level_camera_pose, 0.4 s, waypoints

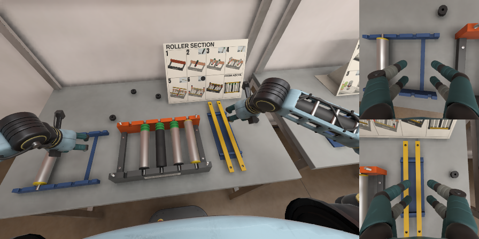R 234 467 356, 0 91 41, 99 -5 11, 30, tips 19 -23 131, 19 23 131, -19 23 131, -19 -23 131. L -383 487 234, -17 94 30, 98 13 14, 46, tips 18 31 131, 19 -31 131, -19 -30 131, -19 31 131. Base. Camera 613, 0 81 58, 100 0 0
R558617339500591541599495511030t500500500i500500500m500500500r500500500 L404622309483594530598513514046t500500500i500500500m500500500r500500500 B500500500

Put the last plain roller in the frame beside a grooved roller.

Rt500499499 L365627304470590530595527516046
